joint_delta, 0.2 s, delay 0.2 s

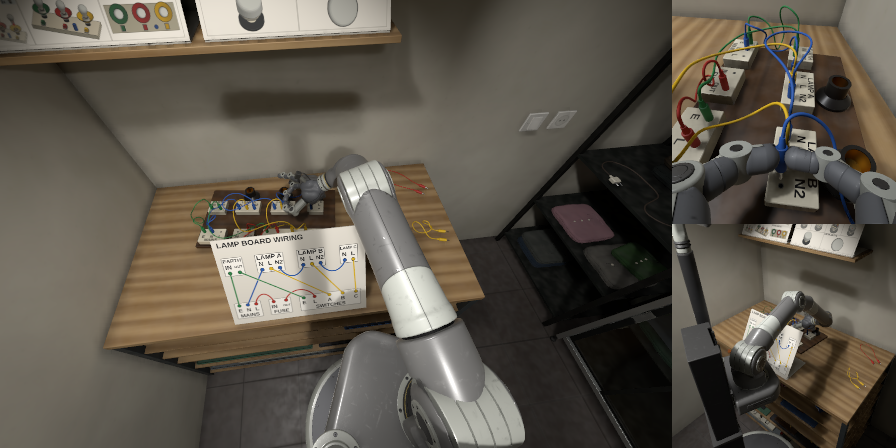R joints -36 74 -15 62 61 83 -66, 586 548 81, -29 81 -52, 94 35 2, 4, tips 0 -16 158, 30 114 165, 0 11 160, -30 121 160. Torso joints 836. Base. Head 16 55. Camera 9 177 875, 55 16 -82, 27 -96 0

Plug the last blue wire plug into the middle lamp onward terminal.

R511511509492503508486496t500506496i500500500m500490494r500500500 B500500500 E499500
